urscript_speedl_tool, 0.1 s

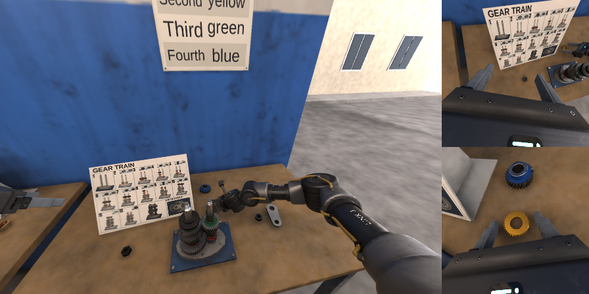R -36 651 533, -47 70 53, 75 0 66, 76. L -493 331 284, 15 77 63, 97 0 -22, 88. Base. Head -11 30. Camera 1447, 0 50 87, 100 0 0

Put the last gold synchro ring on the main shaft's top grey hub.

speedl(in_tool([0.000, 0.000, 0.000, 0.00, 0.00, 0.00]), a=5) # right
rq_move(173) # right
speedl(in_tool([0.000, 0.000, 0.000, 0.00, 0.00, 0.00]), a=5) # left
rq_move(50) # left
set_base([0.000, 0.000, 0.00])
set_head([0.00, 0.00])
